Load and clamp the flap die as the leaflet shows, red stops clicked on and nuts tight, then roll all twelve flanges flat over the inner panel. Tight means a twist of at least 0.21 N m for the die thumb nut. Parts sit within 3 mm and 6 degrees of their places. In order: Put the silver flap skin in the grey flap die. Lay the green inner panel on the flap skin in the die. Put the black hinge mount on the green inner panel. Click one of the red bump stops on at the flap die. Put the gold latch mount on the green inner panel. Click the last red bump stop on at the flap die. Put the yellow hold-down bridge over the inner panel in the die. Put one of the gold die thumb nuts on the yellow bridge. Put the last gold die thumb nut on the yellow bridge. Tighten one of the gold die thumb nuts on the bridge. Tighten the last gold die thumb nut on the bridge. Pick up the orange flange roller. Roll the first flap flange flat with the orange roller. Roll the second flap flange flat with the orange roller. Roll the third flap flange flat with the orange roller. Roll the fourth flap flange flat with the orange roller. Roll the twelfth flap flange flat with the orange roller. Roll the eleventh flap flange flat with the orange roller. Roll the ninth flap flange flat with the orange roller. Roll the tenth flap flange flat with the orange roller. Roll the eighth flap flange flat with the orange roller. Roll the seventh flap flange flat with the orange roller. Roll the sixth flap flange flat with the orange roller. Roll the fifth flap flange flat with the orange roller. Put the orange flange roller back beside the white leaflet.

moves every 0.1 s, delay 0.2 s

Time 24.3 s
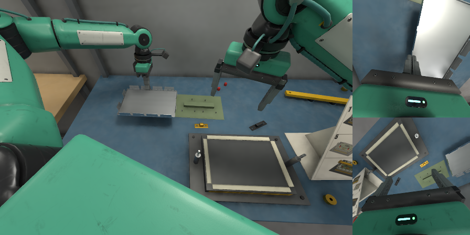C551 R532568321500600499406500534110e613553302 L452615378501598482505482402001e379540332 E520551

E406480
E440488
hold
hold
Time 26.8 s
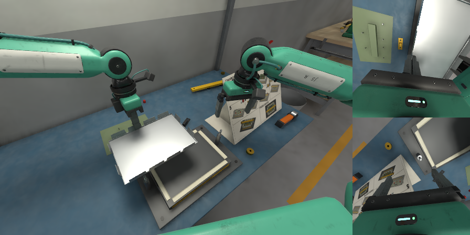C545 R557595351499600499402499482110e639556312 L473594333509598485555483418001e387519300 E490545

L544533499
L529544499e530522523
L515546500e519523517
L505538499
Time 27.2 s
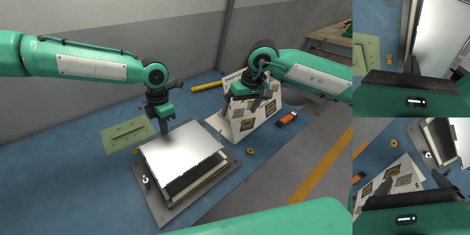C545 R560595352500600499402499482110e641556309 L493607333509598485555482418001e404524312 E490545

R499499498 L500527498
L498513499
hold
L499499499
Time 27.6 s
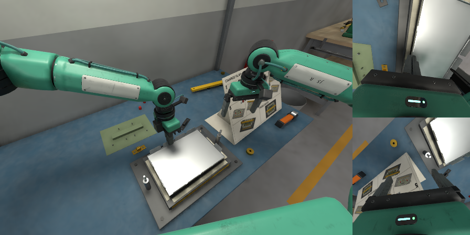C545 R560596352500600499402500482110e641556309 L494619333510598485555482418001e407531315 E490545

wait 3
R498498498
L498499498500499500500
R498498498 L497499498
L498499499
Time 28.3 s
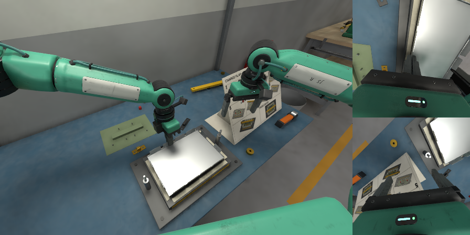C545 R560595352500600499402500482110e641556310 L494619333510598485555482418001e406531315 E490545

hold
hold
L500500498
L502501498
L504502498
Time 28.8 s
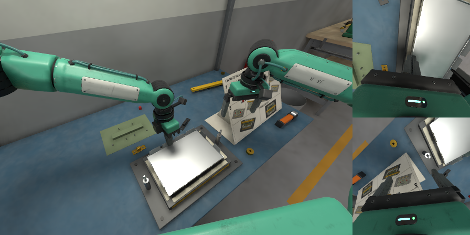C545 R560595352500600499402500482110e641556310 L494619333510598486555483419001e406531315 E490545

L504502499
L503503500499501499500
L501504500
L500504499
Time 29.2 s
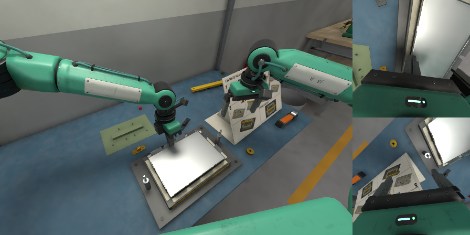C545 R560595352500600499402500482110e641556310 L495621333510598485555482419001e408532316 E490545

L499504499
L499503499
L499503499
L499504498
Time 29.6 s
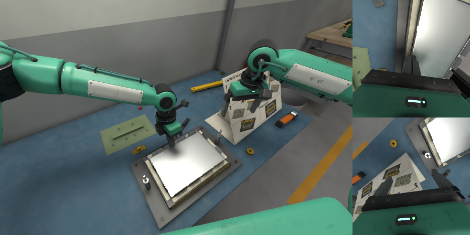C545 R560595352500600499402500482110e641556310 L496623333511598485555482418001e408534316 E490545

hold
L499499499
hold
hold
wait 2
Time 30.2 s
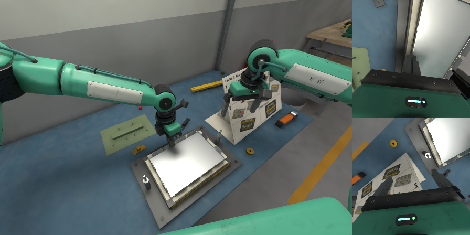C545 R560595352500600499402500482110e641556310 L496623333511598485555481418001e408534316 E490545

L500499499500500500500
L500500499500500501514
L499500499500500501512
hold
L499499498
R494496495500501500460 L498491499
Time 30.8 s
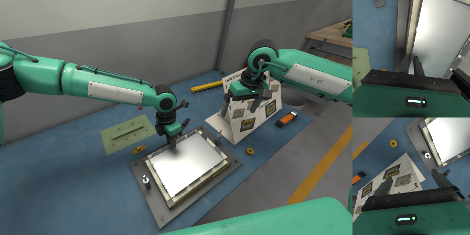C545 R560595352500600499402500482110e641556310 L496623333510598485555482418013e408534316 E490545

R485492489500503500460 L497477500
R470492488500507500460 L487464497501500501500
R453497492500511500478 L470456491503500502500e473470479
R441503497500514500500 L458453486504499502500e463467471
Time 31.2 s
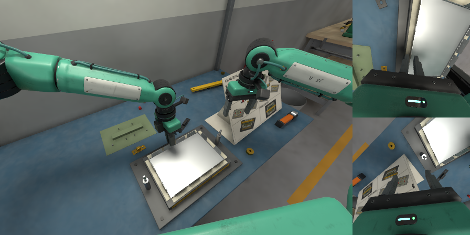C545 R554593349499600499401499487057e637556313 L493615333509599486555483418013e405530314 E490545

R437507500500515500500 L453455483504500503500e460471467
R438511503500516500500 L452457481504500503500e460475463
R440513504501518500500 L453458479505500503500e460478459
R441514505501519500500 L452459479505500504500e459482456
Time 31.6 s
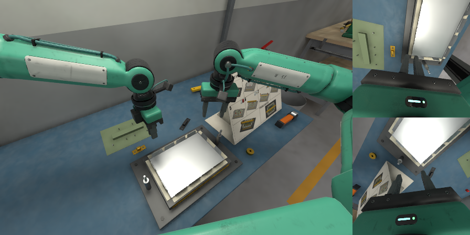C545 R529596349500600499400500509054e619555331 L475596327506600492556490417013e389516300 E490545

R440514507500520501500 L451460479504500504500e460487455
R440515509500520501500 L456465482503500503500e465493459
R440516509501520500500 L466473486502500502500e474497468
R441515509501520500500 L480484491
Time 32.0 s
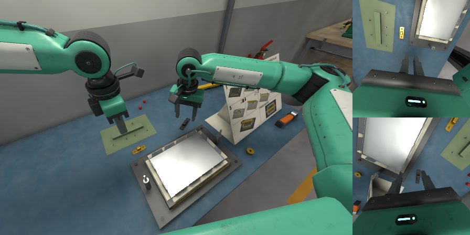C545 R503603352500600499407500537054e595557343 L456580319502600499556498417013e372510280 E490545

R442513509501520501500 L492493496500500501500
R442514509500519501500
R442515508500519501500 L501499499
R442516507501518501500
